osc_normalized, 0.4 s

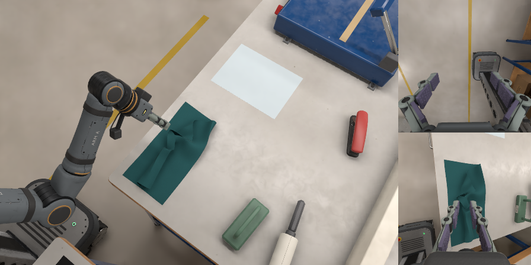R 561 -384 116, 32 -34 -89, -8 -94 33, 24. L 402 338 219, 0 0 -100, 0 -100 0, 106. Camera 279 -712 975, 34 23 -91, 59 -81 1

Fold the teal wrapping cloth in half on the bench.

[0.029, -0.054, -0.008, 0.093, -0.030, -0.307, 0.49, -0.001, -0.003, 0.001, 0.000, 0.000, 0.000, -1.00]
